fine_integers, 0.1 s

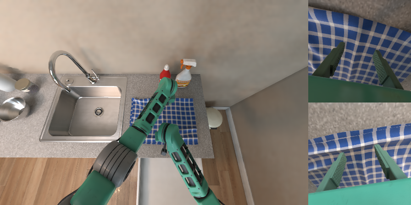R 307 -61 208, 0 0 -100, -8 100 0, 68. L 527 -66 206, 0 0 -100, -1 -100 0, 68. Base. Head 0 69. Camera 256 0 936, 36 0 -93, 0 -100 0
30709,-6101,20773,-1271,31352,27,6810,52747,-6611,20596,31415,-165,-47,6798,0,0,0,-16,12006

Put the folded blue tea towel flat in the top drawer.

30728,-6081,20811,-1276,31373,4,6810,52739,-6596,20621,31431,-156,-83,6798,-4,-13,0,-21,12005
